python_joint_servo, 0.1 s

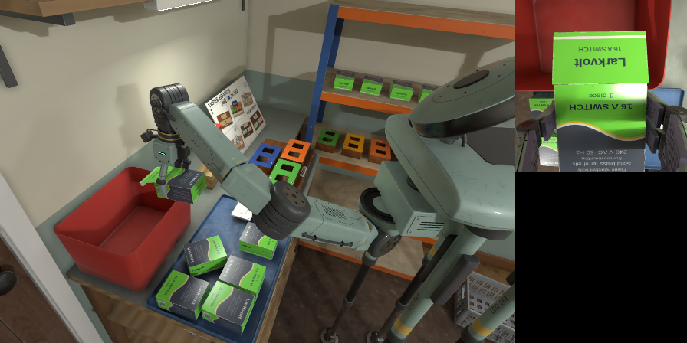R joints -28 119 79 65 71 108 -23, 801 -83 260, 8 1 -100, -32 -95 -4, 84. Torso joints 618. Base. Camera 588 548 788, -3 -80 -60, -100 -1 6
arm.servo_j([-0.497, 2.076, 1.387, 1.129, 1.232, 1.876, -0.409])
arm.gripper.move(0.084)
torso.move(0.618)
base.move(0.000, 0.000, 0.000)

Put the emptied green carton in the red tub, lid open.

arm.servo_j([-0.448, 2.042, 1.427, 0.941, 1.332, 1.785, -0.243])
arm.gripper.move(0.078)
